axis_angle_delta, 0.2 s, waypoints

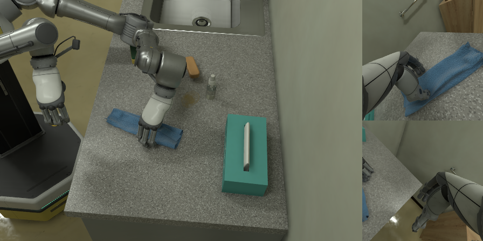R 562 85 157, 0 -1 -100, 87 -50 1, 58, tips 8 -12 132, 25 62 135, 7 61 135, -11 62 132. L 682 292 16, 0 0 -100, -38 92 0, 56, tips 13 -15 133, 25 -87 135, 6 -87 135, -11 -80 131. Camera 1247 -91 1003, -44 40 -81, 65 76 2

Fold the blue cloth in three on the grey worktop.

right position: 0.0 0.0 0.0; thumb: 0.0 0.0 0.0; index: 0.0 0.0 0.0; middle: 0.0 0.0 0.0
left position: -0.1 0.4 -0.2; rotation: -0.93 0.33 -0.13 0.1; gripper: 3.1; thumb: 0.2 -2.2 -0.2; index: -0.1 1.0 0.0; middle: 0.0 0.7 0.0; ring: 0.0 0.1 0.0
